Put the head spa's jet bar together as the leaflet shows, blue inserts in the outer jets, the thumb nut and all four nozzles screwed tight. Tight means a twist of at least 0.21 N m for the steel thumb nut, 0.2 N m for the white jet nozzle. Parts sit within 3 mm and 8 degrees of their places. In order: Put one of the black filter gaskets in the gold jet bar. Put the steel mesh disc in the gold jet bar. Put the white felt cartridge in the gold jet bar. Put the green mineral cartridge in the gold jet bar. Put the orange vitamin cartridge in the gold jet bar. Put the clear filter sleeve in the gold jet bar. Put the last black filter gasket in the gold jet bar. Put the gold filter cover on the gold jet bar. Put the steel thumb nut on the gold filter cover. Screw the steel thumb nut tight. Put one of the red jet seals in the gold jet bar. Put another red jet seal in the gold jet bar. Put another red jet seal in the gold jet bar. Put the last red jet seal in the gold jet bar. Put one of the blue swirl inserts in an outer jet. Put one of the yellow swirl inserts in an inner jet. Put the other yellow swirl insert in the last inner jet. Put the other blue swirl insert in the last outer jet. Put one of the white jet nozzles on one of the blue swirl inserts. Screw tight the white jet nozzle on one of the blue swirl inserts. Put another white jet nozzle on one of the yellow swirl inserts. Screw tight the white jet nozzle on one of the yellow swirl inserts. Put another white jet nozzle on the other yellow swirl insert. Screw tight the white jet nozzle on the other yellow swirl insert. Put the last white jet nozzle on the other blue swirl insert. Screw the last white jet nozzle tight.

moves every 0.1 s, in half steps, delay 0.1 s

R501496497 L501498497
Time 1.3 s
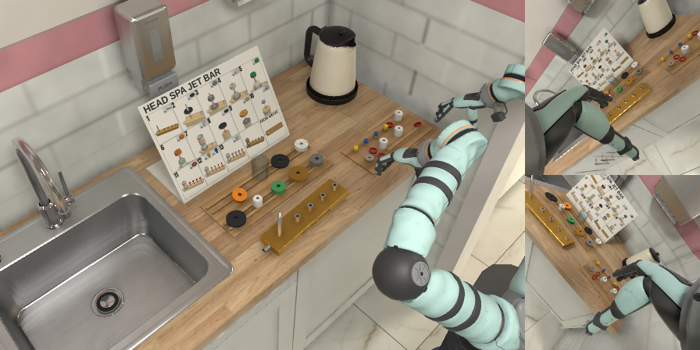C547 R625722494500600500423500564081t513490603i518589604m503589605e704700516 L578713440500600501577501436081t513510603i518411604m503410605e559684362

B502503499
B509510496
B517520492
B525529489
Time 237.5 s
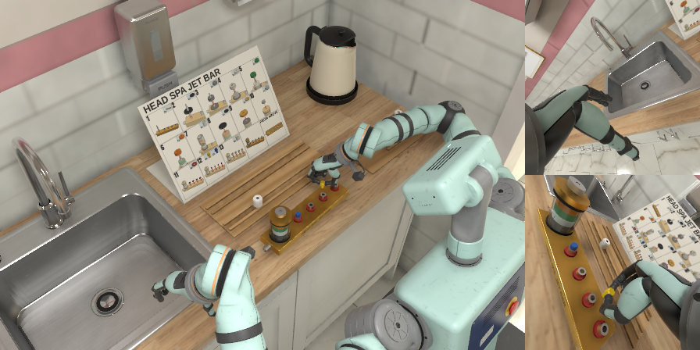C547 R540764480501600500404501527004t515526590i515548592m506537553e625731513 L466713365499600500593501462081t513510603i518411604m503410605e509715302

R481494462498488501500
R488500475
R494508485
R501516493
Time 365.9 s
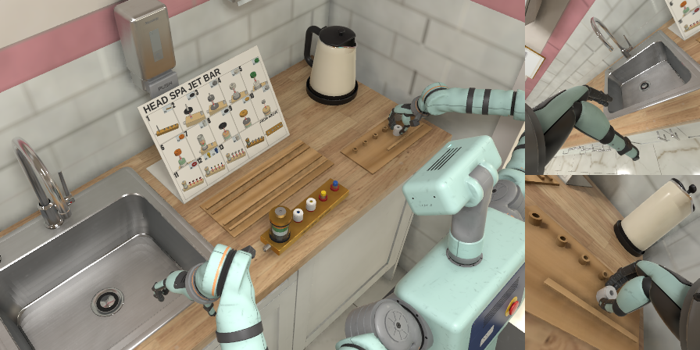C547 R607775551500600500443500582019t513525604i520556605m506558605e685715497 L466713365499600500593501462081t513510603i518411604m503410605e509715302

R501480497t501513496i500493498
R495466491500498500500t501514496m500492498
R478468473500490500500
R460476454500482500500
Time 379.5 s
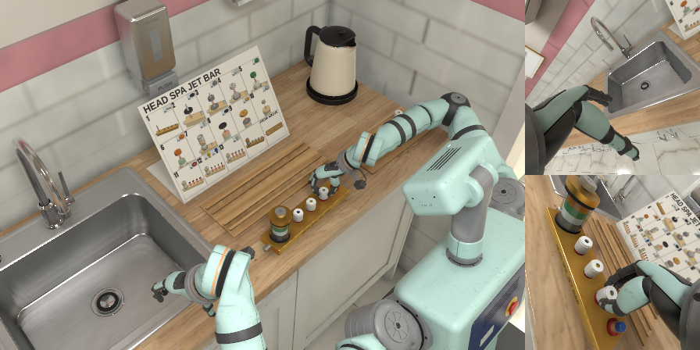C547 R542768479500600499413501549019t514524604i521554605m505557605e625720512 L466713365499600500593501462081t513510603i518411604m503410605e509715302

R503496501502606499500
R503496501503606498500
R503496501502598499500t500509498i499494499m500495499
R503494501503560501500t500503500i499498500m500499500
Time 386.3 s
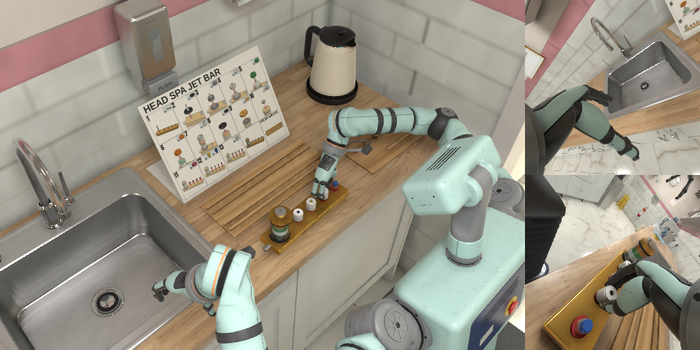C547 R542769480502600500430501428019t511524604i520555605m506556604e624736513 L466713365499600500593501462081t513510603i518411604m503410605e509715302

R502496499499604503500
R502496499499604503500
R501496497498606501500
R501496497500606500500
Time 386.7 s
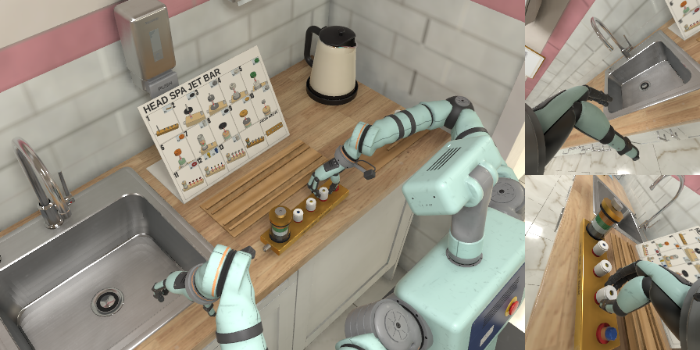C547 R542769479501600499400501500019t511524604i520555605m506556604e632727514 L466713365499600500593501462081t513510603i518411604m503410605e509715302

R501496497501606502500
R501496497501606502500t505514496i499493498
R501496497502606499500
R501496497502606499500
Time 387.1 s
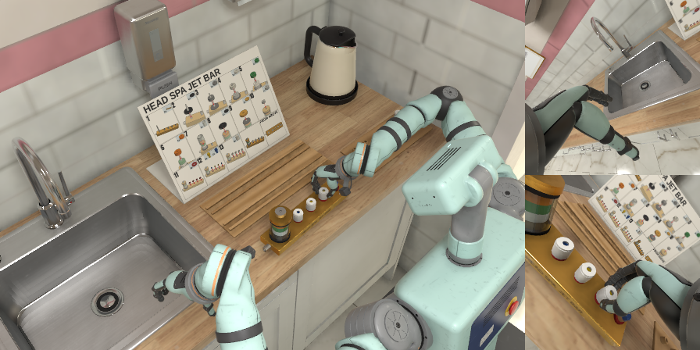C547 R542769479499600498431501572019t511524604i520555605m506556604e620715510 L466713365499600500593501462081t513510603i518411604m503410605e509715302

R502494499502598499500t504510497i499495498m499496499
R503494501503560498500t501503500i499498500m500498500
R503494501504514500500t499499500i500501500m500501500
R503494501500460500500t500499500
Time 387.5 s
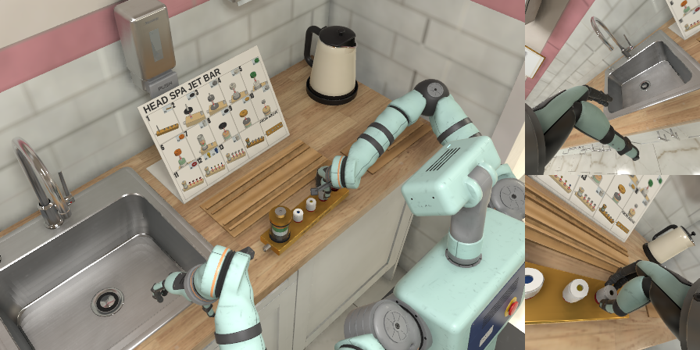C547 R542769479499600500480500598020t511523604i520556606m505557605e606702499 L466713365499600500593501462081t513510603i518411604m503410605e509715302

R504494500500416500500t500498500i500501500m500502500
R504496500500400500500t500498500i500502500m500502500
R503498498500396500500t500495500i500505500m500504500
R502498499498394501500t501495500m500505500
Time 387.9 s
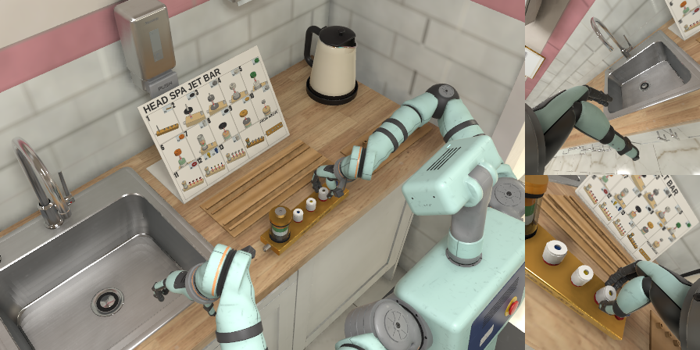C547 R542768479501600499427501568025t511521604i520558606m505559605e617712507 L466713365499600500593501462081t513510603i518411604m503410605e509715302

R503498501498396501500m500502500
R504498503499396503500
R504498503499394503500t501499500e530554508
R503498501498396501500
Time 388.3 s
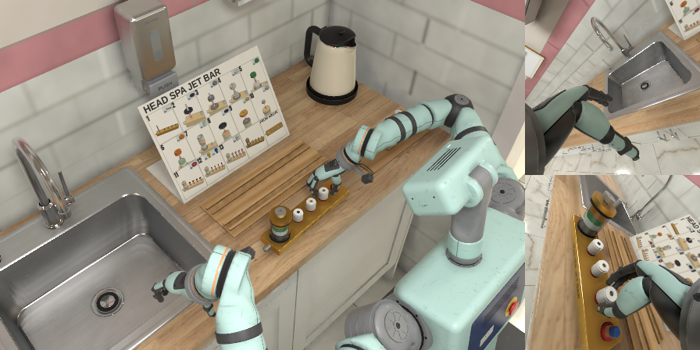C547 R543768479501600500400501494033t512517604i521562606m505562605e631725513 L466713365499600501593501462081t513510603i518411604m503410605e509715302

R503498501497396499500
R503498501497396499500
R502498499497394499500
R502498499497394499500
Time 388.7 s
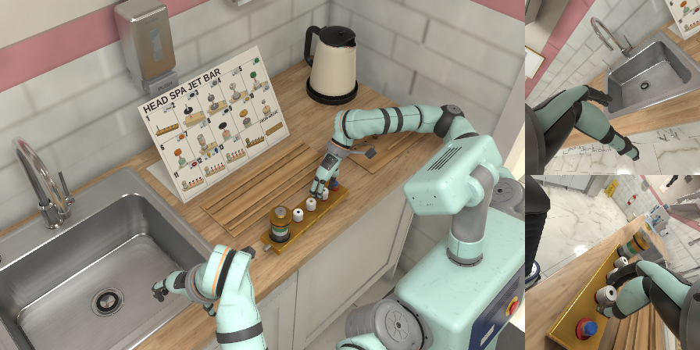C547 R543768480501600500435501424033t512517604i521563606m505562605e628734513 L466713365499600500593501462081t513510603i518411604m503410605e509715302

R501496497497402499500t500502500i499496500m500498500
R503498496500438500500t500505500i499494500m500496500
R503498498502478499500m500496500
Rt500504500i500494499m500496500
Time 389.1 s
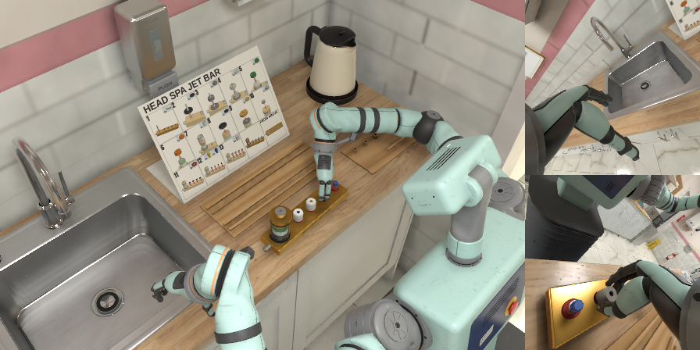C547 R543768480500600500487500401027t513519604i520558606m505559605e614736509 L466713365499600500593501462081t513510603i518411604m503410605e509715302

Rt500504500m500496500
Ri500497500m500498500
R502498499i500499500
R502498499500508500500t501507498i499496499m500496498
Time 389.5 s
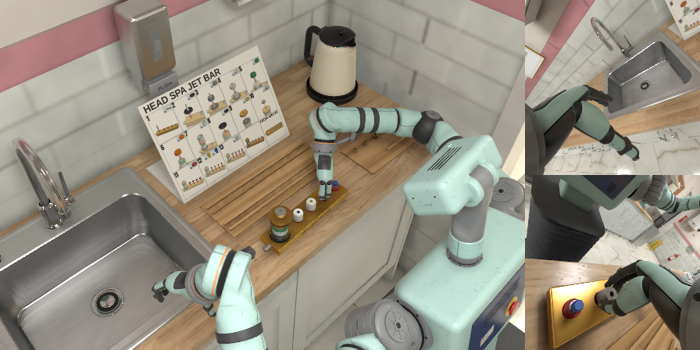C547 R543768480501600500487500401021t513522604i520555605m505557605e614736509 L466713365499600500593501462081t513510603i518411604m503410605e509715302

R502498499500544500500t501513496i499494498m500494498
R503498501500584500500t501513496m500494498
R504498500500602500500t501514496i499493498m500493498
R503498501501606502500
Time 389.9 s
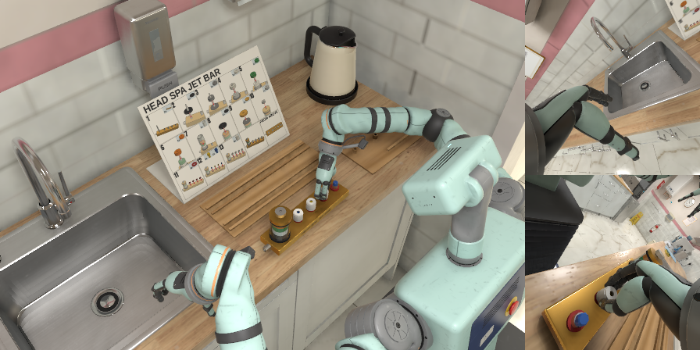C547 R543768480502600500446501416019t513524604i520554605m506557605e621736512 L466713365499600500593501462081t513510603i518411604m503410605e509715302

R503498501499604503500
R503498501499604503500
R503498501500606500500
R503498501500606500500
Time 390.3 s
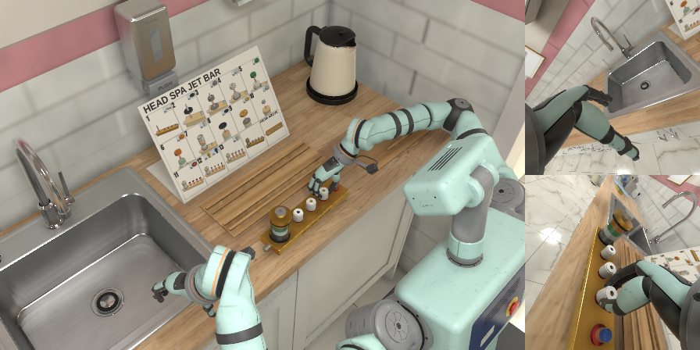C547 R543769479501600500402501480018t513524604i520554605m506557605e632729514 L466713365499600501593501462081t513510603i518411604m503410605e509715302

R503498501501606502500
R503498501501606502500
R503498501501606502500
R504496503502606499500
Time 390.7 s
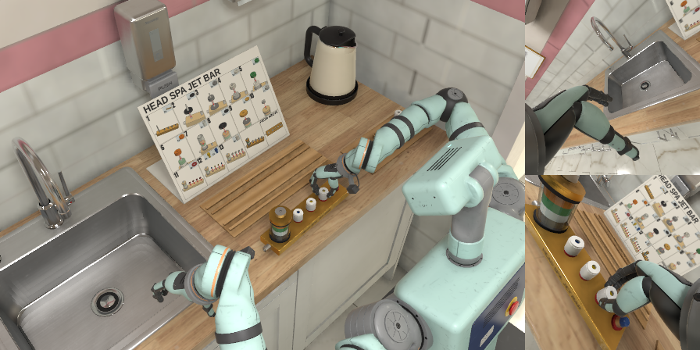C547 R542769479500600498418501557018t513525604i520554605m506557605e625718511 L466713365499600500593501462081t513510603i518411604m503410605e509715302

R504498503502604499500
R504498503502598499500t500509497i499494498m499494498
R505496502502560499500t500503499i500498499m500498499
R505496502502512499500t499500500i500501500m500501500
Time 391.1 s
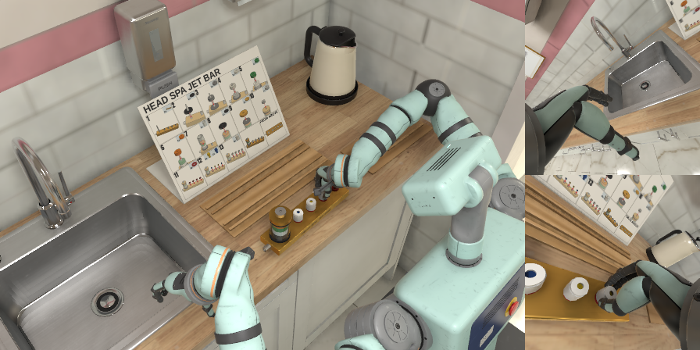C547 R542769479499600499478501597019t514524604i520554605m506556605e607703500 L466713365499600500593501462081t513510603i518411604m503410605e509715302

R507496501500458500500t500499500i500502500m500502500
R506496499500416500500t499499500i500502500m500502500
R504496500500398500500t499498500i500502500m500503500
R503496501501394502500t499495500i500505500m500504500
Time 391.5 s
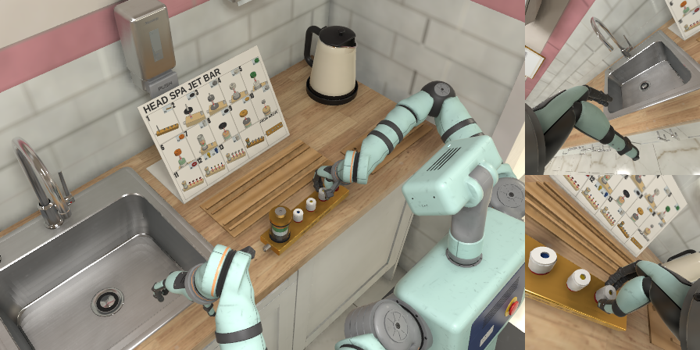C547 R543768479500600499442501582024t514522604i521558605m506559605e612707504 L466713365499600500593501462081t513510603i518411604m503410605e509715302

R502498499499394503500i499505500
R502498499499394503500e568570526
R501496502499392503500t500498500i500501500
R503496505499392503500
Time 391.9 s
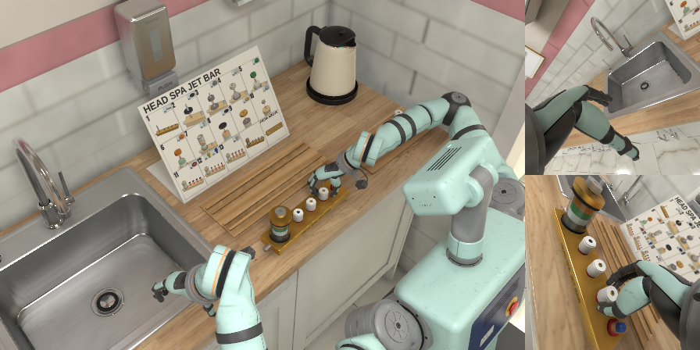C547 R543769479502600499401502515032t513518604i520563605m506562605e628723513 L466713365499600501593501462081t513510603i518411604m503410605e509715302

R502494503499394503500
R501496502499394503500
R501496502499394503500
R501496502499394503500
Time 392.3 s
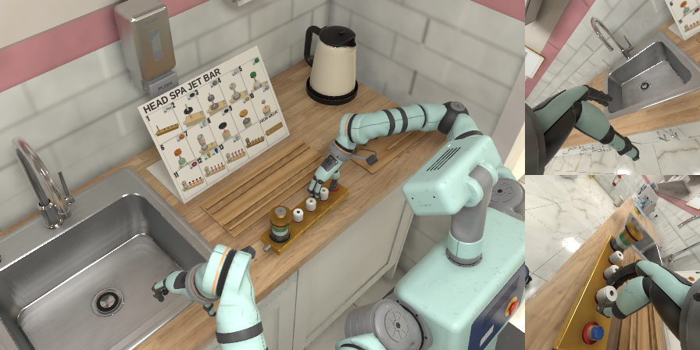C547 R543769480502600500421502439033t513517604i520562605m506562605e630732514 L466713365499600500593502462081t513510603i518411604m503410605e509715302

R501496502498394501500
R503496501498400501500t500502500i500497500m500498500
R502496499499438503500t500504500i500495500m500495500
R502498499501478502500t500504500
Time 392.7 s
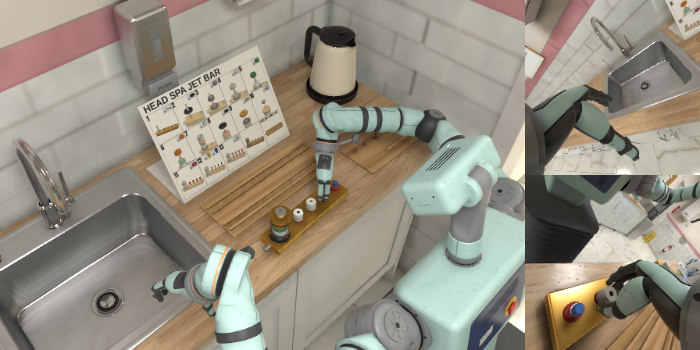C547 R543768480501600499482500402031t513518604i520561605m506561605e616736510 L466713365499600500593501462081t513510603i518411604m503410605e509715302

Rt500504500i500495500m500495500
Rt500503500i500495500m500495500
R503498501500500500500t500499500i499500500m499500500
Rt500504499i499499499m500498499
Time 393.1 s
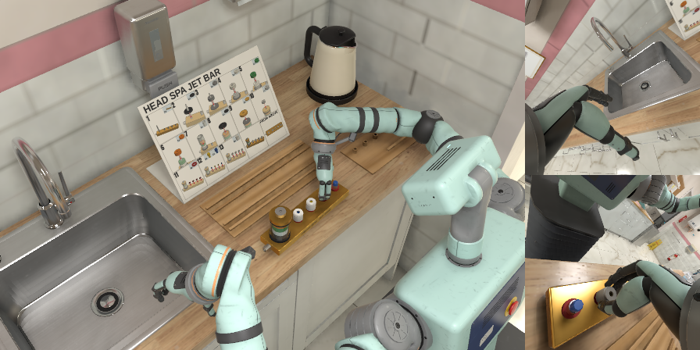C547 R543768480501600500487500401022t513521604i521556605m506557606e614736509 L466713365499600500593502462081t513510603i518411604m503410605e509715302

R503498501500506500500t501509498i499497499m500496498
R504498500500544500500t501512497i499495499m500495498
R504498500500586500500t501510498
R503498498501602502500t501511497i499494498m499494498
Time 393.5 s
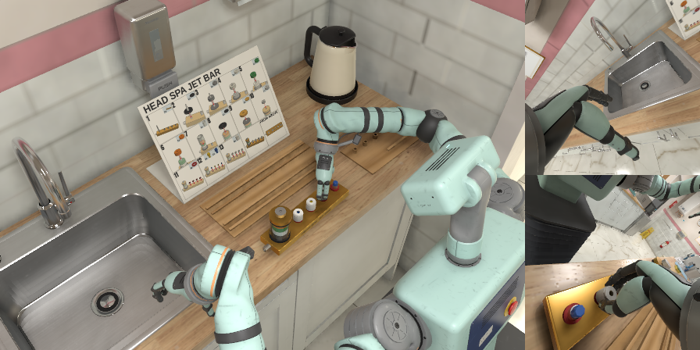C547 R542769480501600500464501407020t512523604i520555605m505556605e617736511 L466713365499600500593501462081t513510603i518411604m503410605e509715302

R503498498501604502500t502512497i499493498m500493498
R503498498498604501500
R504498500499606503500
R504498500501606502500
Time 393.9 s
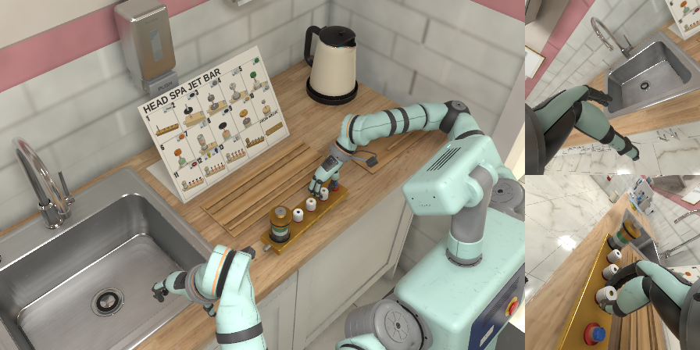C547 R543769479501600500408501461020t512523604i520555605m506556605e631731514 L466713365499600500593501462081t513510603i518411604m503410605e509715302

R503498498500604500500
R502498499499604503500e462462489
R503498501501606502500
R502498499500606500500
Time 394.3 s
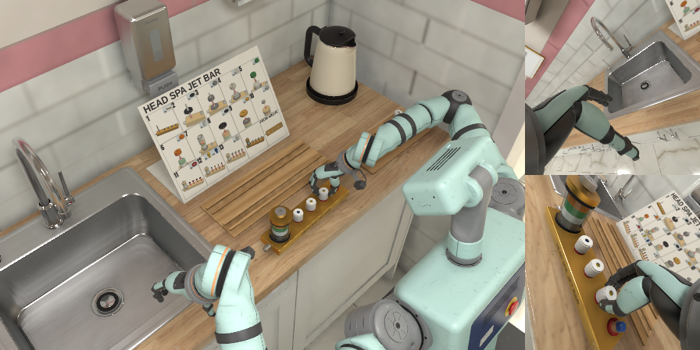C547 R542769479500600498408501539019t512523604i520555605m506556605e628721512 L466713365499600500593501462081t513510603i518411604m503410605e509715302

R502498499502606499500
R502498499502606499500
R502498499503598501500t502509498i499495499m499495499
R502496499504560500500t501503500i500498500m500499500
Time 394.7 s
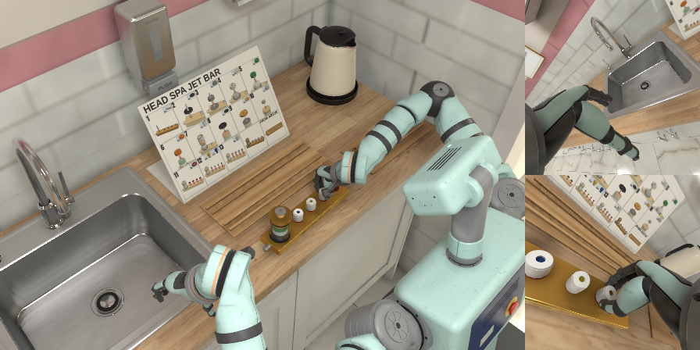C547 R542769479499600498464501593019t512523604i520555605m506555605e611707504 L466713365499600500593501462081t513510603i518411604m503410605e509715302

R502496499503514498500t500499500i500501500m500501500
R503498501500458500500t500499500i500501500m501501500
R504498500500416500500t500498500i500502500m500502500
R504498500500398500500t500498500i500502500m500502500
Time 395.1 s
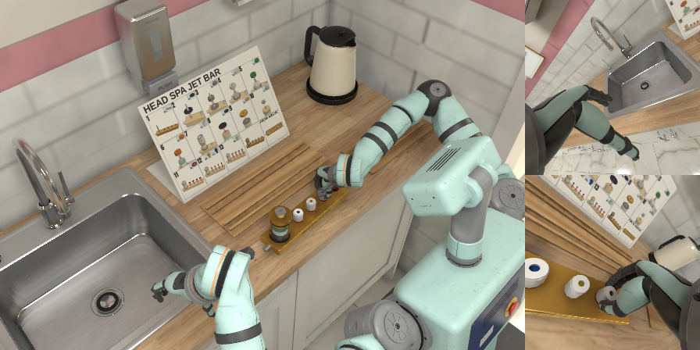C547 R542769479500600499459501591023t512522604i520557605m506557605e608704501 L466713365499600500593501462081t513510603i518411604m503410605e509715302

R503498498500394500500t500496500i500504500m500504500
R503496498501394502500t500497500
R504496500498392501500t501497500
R504498500498392501500
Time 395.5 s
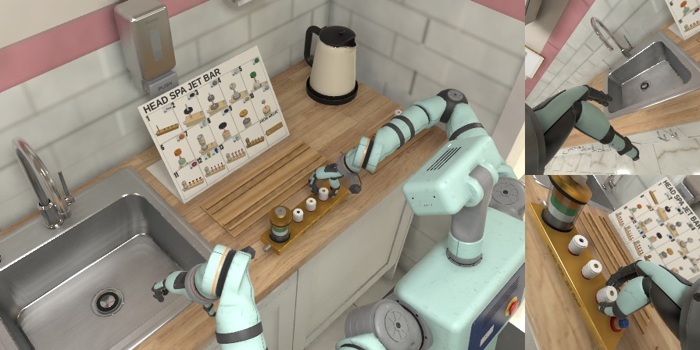C547 R543769479501600500406501533030t512518604i520561605m506561605e625719512 L466713365499600501593501462081t513510603i518411604m503410605e509715302

R504498503499400503500t501503500i500497500m500497500
R502498503497438504500t500505500i500495500m500495500
Rm500495500
R503498498500496500500t500504500i500495500m500495500
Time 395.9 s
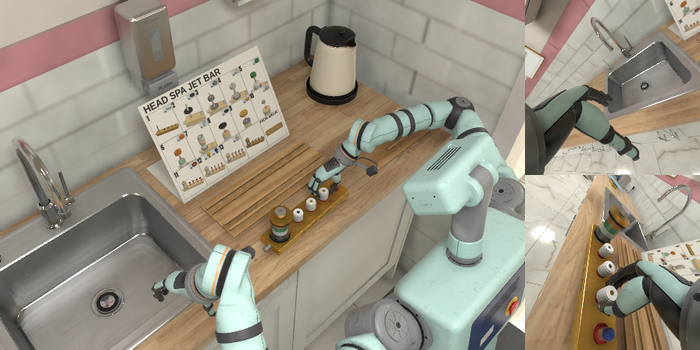C547 R543769480500600499403500476025t513521604i520558605m506558605e633728514 L466713365499600500593501462081t513510603i518411604m503410605e509715302

Rt500503500m500499500
Ri500498500m500498499
Rt501507498i500496499m499495498
R504498500498508501500t502513496i499494498m499492497
R504498500500546500500
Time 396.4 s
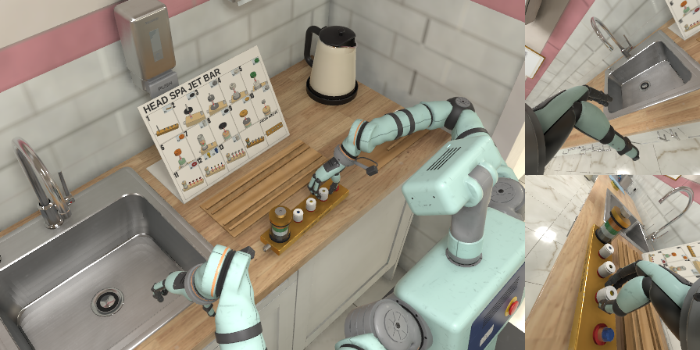C547 R543769479500600499403500476020t513523604i520556606m505557605e633728514 L466713365499600500593501462081t513510603i518411604m503410605e509715302

R503498501502586499500t501511497i499493498m500492497
R502496499500602500500t501511497i499492498m500491497
R501496502500606500500
R501498502500606500500t501512497
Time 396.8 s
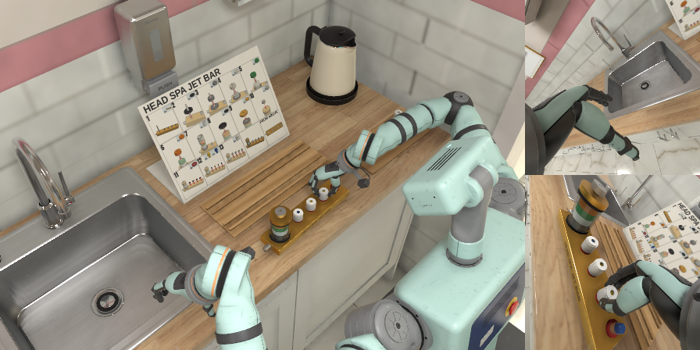C547 R543769479501600499404501529019t513525604i520555605m505557605e629721512 L466713365499600500593501462081t513510603i518411604m503410605e509715302

R503496501503606501500m500491497
R503496501503606501500
R503496501502598499500t500510498i499495499m500494498
R504496503502562499500t500503499i500499499m500498499
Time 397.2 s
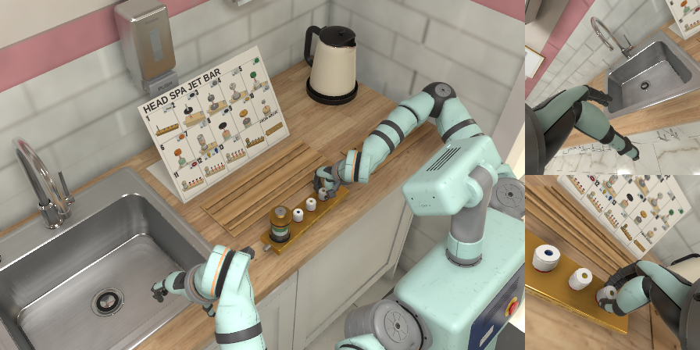C547 R542769479499600499455501589019t513524604i520554605m506556605e611707504 L466713365499600500593501462081t513510603i518411604m503410605e509715302

R505496502502514499500t500500499i500501500m500501500
R505498502502464499500t501499500i500502500m500502500
R504498500500426500500t500499500i500502500m499502500e552564551
R504498500498410501500t500498500i500503500m499503500
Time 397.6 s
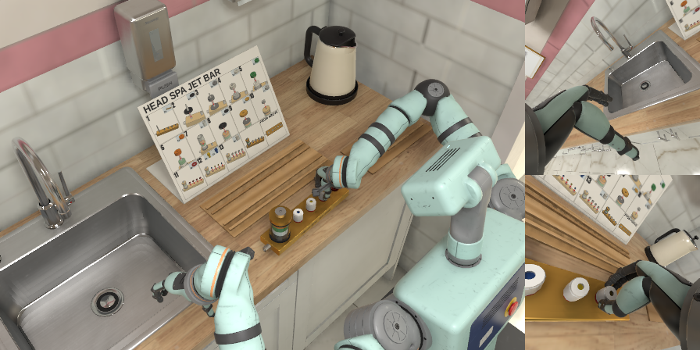C547 R542769479500600500469500595022t514522604i520556605m506557605e608703501 L466713365499600500593501462081t513510603i518411604m503410605e509715302

R505500502501408502500t499496500i500505500m500504500
R503500501501406502500i499505500
R502498499498406501500
R502498499499406503500t500498500i500501500
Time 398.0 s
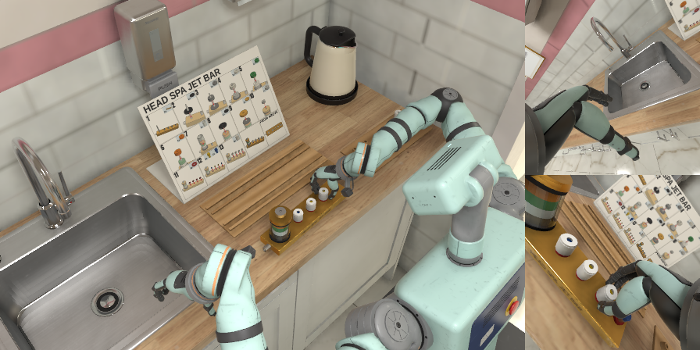C547 R543770479501600499411501546031t513518604i520562605m505561605e626722512 L466713365499600500593501462081t513510603i518411604m503410605e509715302

R503498501499406503500
R503498501499406503500
R503498501499406503500
R501498502499408503500
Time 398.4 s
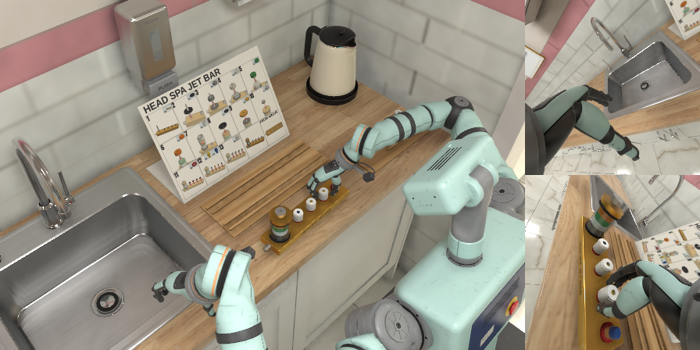C547 R543770479501600500401501485032t513517604i520562605m506562605e632728514 L466713365499600501593501462081t513510603i518411604m503410605e509715302

R500498500498414501500t500502500i500497500m500497500
R500498500498446501500t500508500i500492500m500491500
R503496501t500502500i500499500m500499500
R504496500t500507499i499498499m500497499
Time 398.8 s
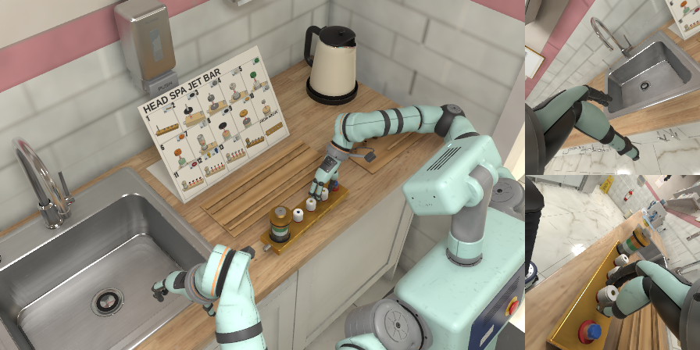C547 R542770479501600499426500433027t513519604i520559605m506559605e628734513 L466713365499600500593501462081t513510603i518411604m503410605e509715302

R504496500500500500500t500502500i500496500m500499500
Rt500503500i500496500m500499500
Rt500497501
R502498499501506502500t500503500i499500500m500497499
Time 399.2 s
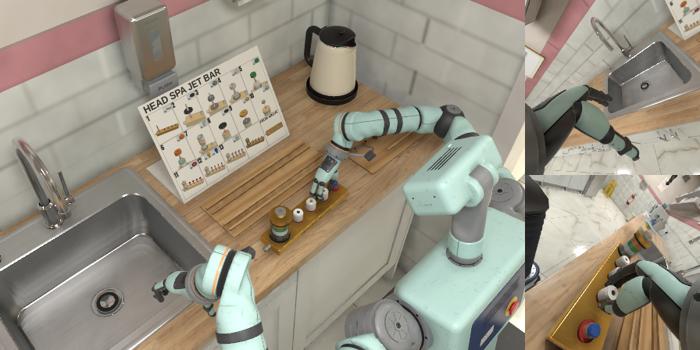C547 R543770479501600499427500432022t513522604i520556605m506558606e628734513 L466713365499600500593501462081t513510603i518411604m503410605e509715302

R503498498501536502500t501512497i499496499m500493498
R504498500500560500500t502521493i499491497m499490496
R504496500500542500500t503521493i499490497m499490496
R503496498498516501500t504522492i498489496m499488495
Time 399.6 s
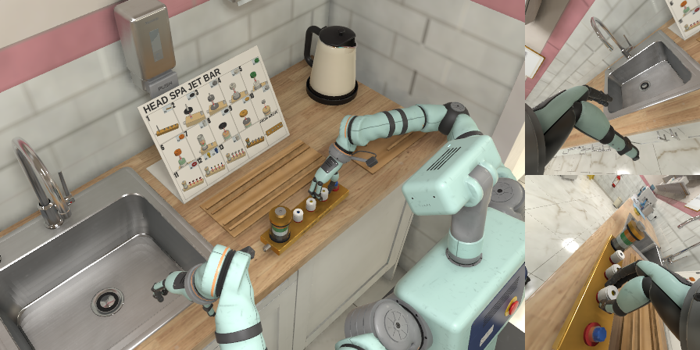C547 R543770479501600500412500452020t512524604i520555605m506557605e631732514 L466713365499600500593501462081t513510603i518411604m503410605e509715302

Rt504518494i498491497m500490496
Rt505520493i498491497m500489496
R502496499502504499500t505521492
R503496501502534499500
